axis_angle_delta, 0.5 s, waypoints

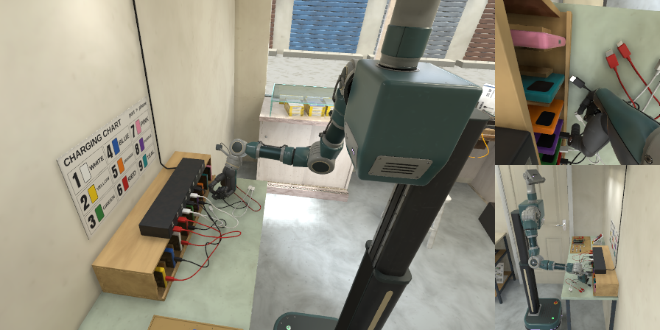R 508 -234 44, 53 79 -31, -19 -25 -95, 10, tips 17 29 106, 18 65 108, 6 44 74, -10 40 66, -21 39 60. Base. Camera 286 590 731, 8 -84 -54, -99 -12 3

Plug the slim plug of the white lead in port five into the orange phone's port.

position: -0.4 1.4 1.6; rotation: -0.83 -0.51 0.21 5.6; gripper: 3.5; thumb: -0.3 -1.8 0.9; index: -0.2 1.9 0.9; middle: 0.0 0.0 0.0; ring: 0.0 0.0 -0.1; little: 0.0 0.0 0.0
base: 0.0 0.0 0.0
